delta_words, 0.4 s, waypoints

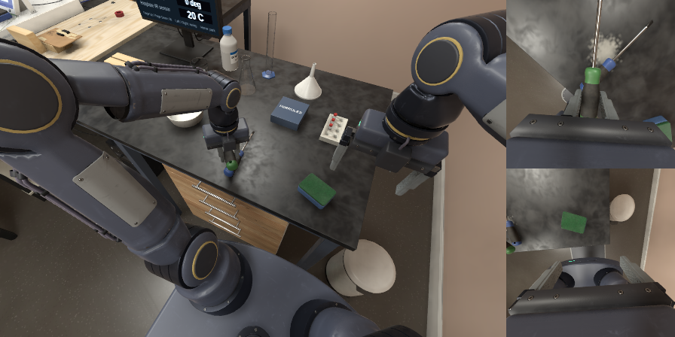R 211 339 211, 0 100 0, 89 0 -45, 110. L -69 509 382, 0 100 0, 96 0 27, 33. Camera 593, 0 83 55, 100 0 0

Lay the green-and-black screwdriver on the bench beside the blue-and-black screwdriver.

R right 0 tipaway 0 L right 98 down 5 near 21 cw 27 close 33
